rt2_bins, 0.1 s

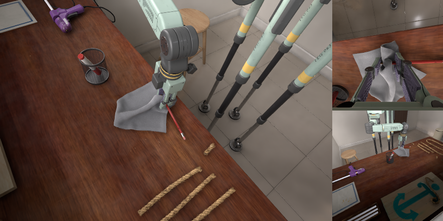R 428 402 785, 7 -10 -99, -59 80 -12, 34. Camera 409 791 1312, 0 -54 -84, -98 -16 10

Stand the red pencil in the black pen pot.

0 128 128 128 128 128 128 188
